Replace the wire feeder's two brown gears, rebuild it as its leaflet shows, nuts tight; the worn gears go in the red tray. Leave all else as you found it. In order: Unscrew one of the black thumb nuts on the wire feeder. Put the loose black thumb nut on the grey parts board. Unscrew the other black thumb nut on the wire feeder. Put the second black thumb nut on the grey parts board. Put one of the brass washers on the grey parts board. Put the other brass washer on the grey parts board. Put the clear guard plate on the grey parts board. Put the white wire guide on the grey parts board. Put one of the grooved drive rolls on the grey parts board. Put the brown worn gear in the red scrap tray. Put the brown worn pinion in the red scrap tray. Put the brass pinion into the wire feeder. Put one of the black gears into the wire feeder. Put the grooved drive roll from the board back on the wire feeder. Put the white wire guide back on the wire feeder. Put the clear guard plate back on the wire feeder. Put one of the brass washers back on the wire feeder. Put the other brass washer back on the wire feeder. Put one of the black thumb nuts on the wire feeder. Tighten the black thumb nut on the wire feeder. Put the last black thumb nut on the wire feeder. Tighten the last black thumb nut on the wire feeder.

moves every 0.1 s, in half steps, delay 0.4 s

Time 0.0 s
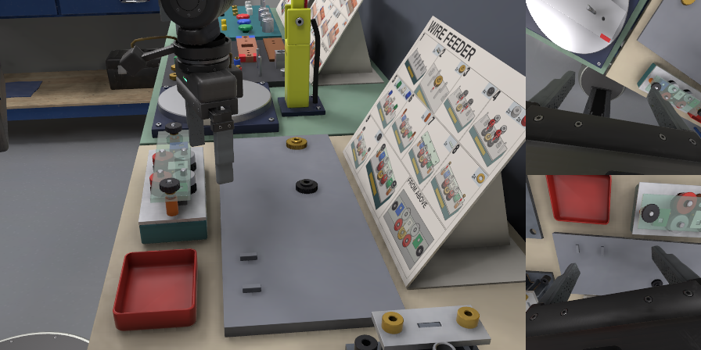C528 R482589422500600500461500592110e444502375 L456569528500600500539500408110e400483563

hold
R500496500 L500496500
R500488500e500488500 L500488500e500488500
R500478500e500476500 L500478500e500476500
R498466501e502464499 L498466501e501464502
R498456501e500458500 L498456501e500458500
R498446501e498452501 L500446500e497452499
R500446500e496450501 L500446500e495452498
R500450500e498454501 L500450500e497454499
R500454500e500456500 L498456501e500456500
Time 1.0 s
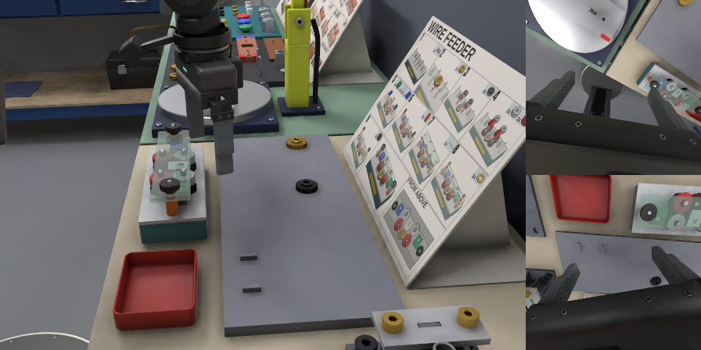C528 R482583422500600500461500592110e444495375 L456564528500600500539500408110e400476563

R500456500e500456500 L500456500e500456500
R500456500e500456500 L501456502e500456500
R500454500e500456500 L501454502e500456500
R500456500e500456500 L498456501e501456502
R498458501e500456500 L498458501e500456500
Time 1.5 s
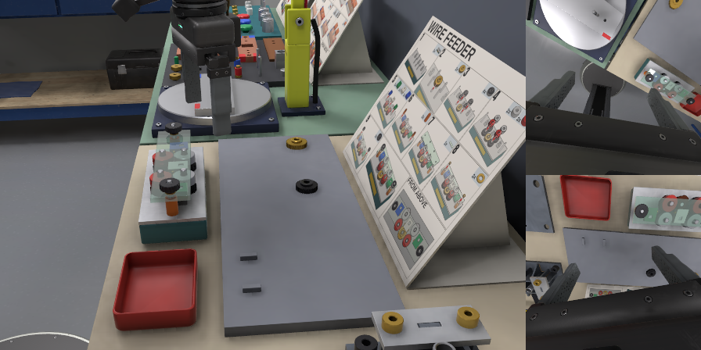C528 R482570422500600500461500592110e443483376 L456551528500600500539500408110e400464563

R498456501e500456500 L500458500e500456500
R500456500e500456500 L500456500e500456500
R500456500e500456500 L500456500e500456500
R500456500e500456500 L500456500e500456500
R501454502e500456500 L500454500e500456500
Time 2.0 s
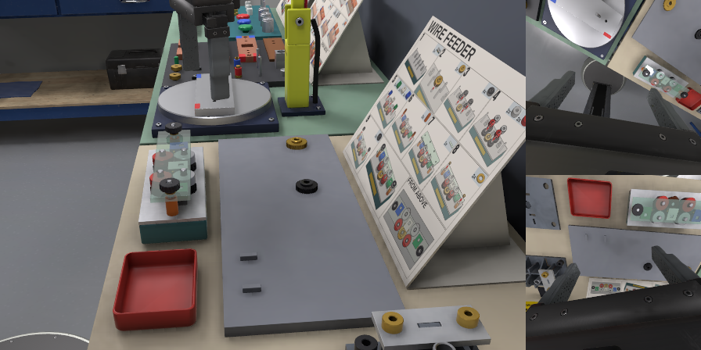C528 R481559422500600500461500592110e443472376 L456539528500600500539500408110e399453563

R501458502e502458499 L498458501e500458500
R500458500e500458500 L498458501e500458500
R500458500e500458500 L500458500e500458500
R498462501e502460499 L500462500e503460501
R498474501e506466498 L500474500e508466504
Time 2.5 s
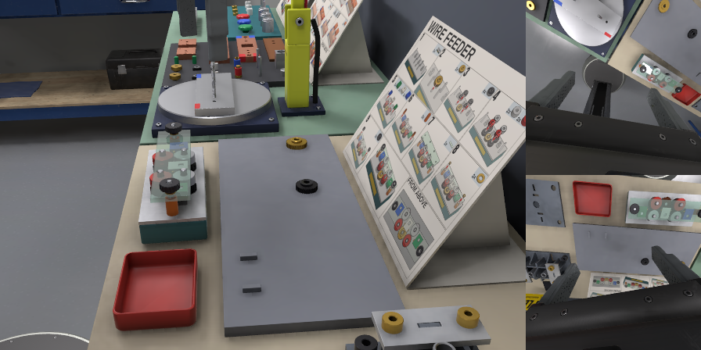C528 R482547422500600500461500592110e443460376 L456528528500600500539500408110e399442563

R500488500 L500488500
R500496500
hold
hold
hold
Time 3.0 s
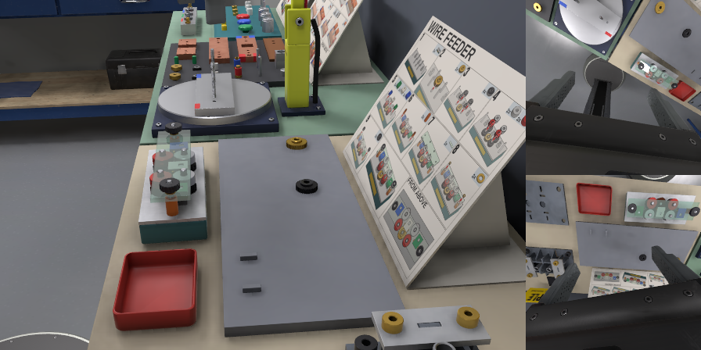C528 R481539422500600500461500592110e444452375 L456519528500600500539500408110e401433563

hold
R499500498
R500500494
R499502485502502499500
R498502477501504497500e484504480
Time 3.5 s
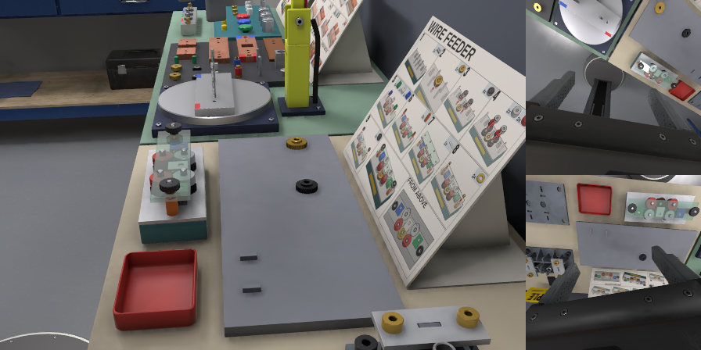C528 R482539422500600500461500592110e444452375 L456519528500600500539500408110e400433563

R496506470501504497500 L498498501
R494508464503504497500e477510472
R492512460504504499500
R490514459504506499500e469520462
R489520457506506498500e467526461
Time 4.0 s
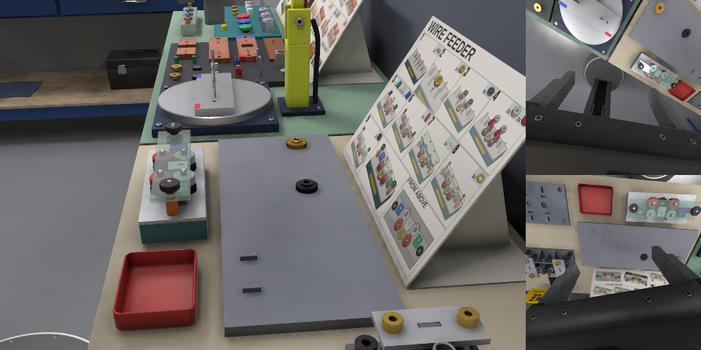C528 R481539419501600501463500593110e441453372 L456519528500600500539500408110e400433563

R485526457506504500500e464532458
R479532459508502499500e467540454
R476540464508502499500
R475546473511500500500e472554457
R474554482511498502500
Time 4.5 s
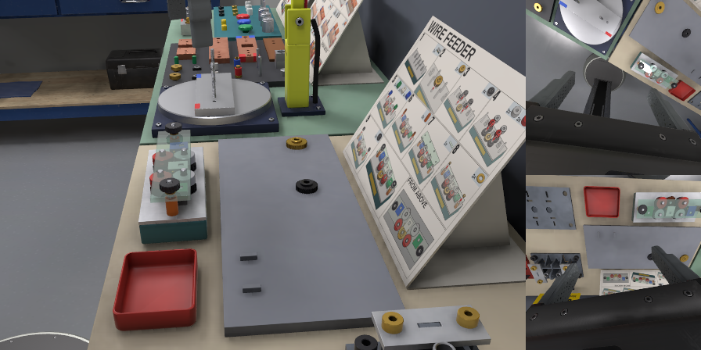C528 R479543408503600505467496594110e433460361 L456519528500600500539500408110e400433563

R474558492511494502500
R472562504511490502500e487574469
R472564516514488504500e495580474
R472566529514484504500e503584480
R474566541513480502500e513582489
